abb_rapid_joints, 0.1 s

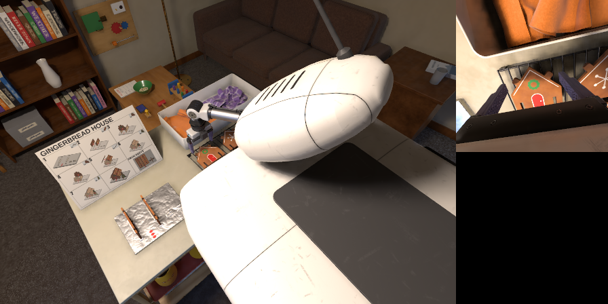R joints 58 80 -92 94 81 -88 30, 767 -101 866, 0 0 -100, 10 -100 0, 105. Torso joints 687. Base. Camera -4 247 1816, 53 -34 -77, -58 -81 -4
MoveAbsJ [58.4,80.5,-92.5,93.9,80.5,-88.2,30.2], vmax, fine, tool0;
g_MoveTo 105.3;
Set_torso [687.0];
Set_base [0.0,0.0,0.0];

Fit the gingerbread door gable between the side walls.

MoveAbsJ [58.6,80.0,-92.9,94.0,79.9,-87.8,30.3], vmax, fine, tool0;
Set_base [-0.2,0.0,0.0];
